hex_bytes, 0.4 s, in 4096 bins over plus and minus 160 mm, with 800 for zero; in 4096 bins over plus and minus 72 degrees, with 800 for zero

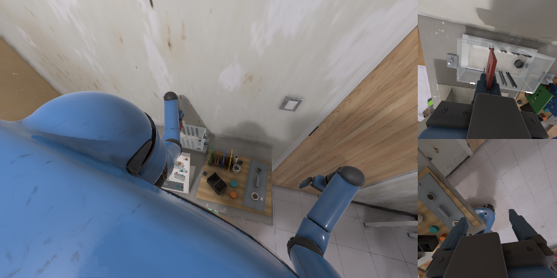R 516 720 180, 0 100 0, 79 0 -62, 94. L -214 734 636, 0 100 0, 98 0 -22, 9. Base. Head 38 55. Camera 936, 0 82 57, 100 0 0

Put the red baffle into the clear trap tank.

80080080080080080000080380487F800800800FFF800800800800800
